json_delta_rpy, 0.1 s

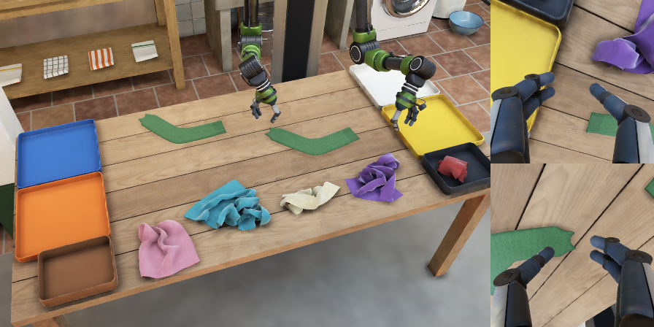R 491 -138 109, 0 0 -100, -46 -89 0, 49, tips 0 -34 145, 12 33 147, -12 33 147. L 542 411 142, 15 12 -98, 61 -79 0, 49, tips 0 33 145, 12 -33 146, -12 -32 147. Base. Camera 1912 -125 1393, -67 -5 -74, -6 100 0

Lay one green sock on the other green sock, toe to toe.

{"right": {"position": {"x": -1.4, "y": 7.9, "z": -3.3}, "rotation": {"roll": 0.0, "pitch": 0.2, "yaw": 0.3}, "grip": 0.40}, "left": {"position": {"x": -6.8, "y": -18.9, "z": -4.5}, "rotation": {"roll": -0.7, "pitch": 0.9, "yaw": -0.4}, "grip": 0.39}}
